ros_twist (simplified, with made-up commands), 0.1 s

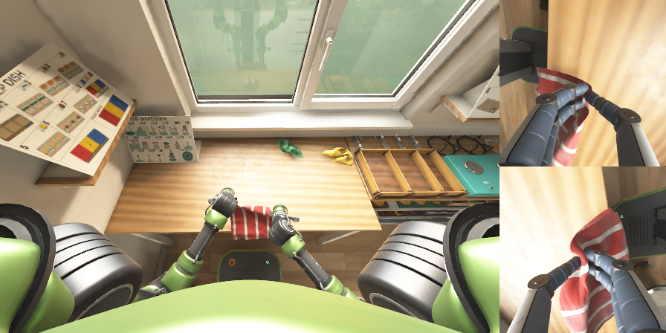R 328 -135 866, 20 -3 -98, -97 17 -20, 0, tips 0 -9 146, 12 8 148, -12 7 147. L 370 97 888, -2 0 -100, 99 10 -2, 0, tips 0 11 145, 12 -1 145, -12 0 146. Base. Head 0 58. Camera 100 0 1708, 53 0 -85, 0 -100 0

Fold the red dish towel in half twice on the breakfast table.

right_twist: {linear: {x: 0.032, y: -0.004, z: 0.002}, angular: {x: 0.01, y: -0.03, z: -0.03}}
right_gripper: {position: 0.000}
right_thumb: {thumb_x: 0.000, thumb_y: 0.000, thumb_z: 0.000}
right_index: {index_x: 0.000, index_y: 0.000, index_z: 0.000}
right_middle: {middle_x: 0.000, middle_y: 0.000, middle_z: 0.000}
left_twist: {linear: {x: 0.038, y: 0.000, z: -0.015}, angular: {x: 0.00, y: 0.00, z: 0.00}}
left_gripper: {position: 0.000}
left_thumb: {thumb_x: 0.000, thumb_y: 0.000, thumb_z: 0.000}
left_index: {index_x: 0.000, index_y: 0.000, index_z: 0.000}
left_middle: {middle_x: 0.000, middle_y: 0.000, middle_z: 0.000}
cmd_vel: {linear: {x: 0.000, y: 0.000}, angular: {z: 0.00}}
head: {pan: 0.00, tilt: 0.00}
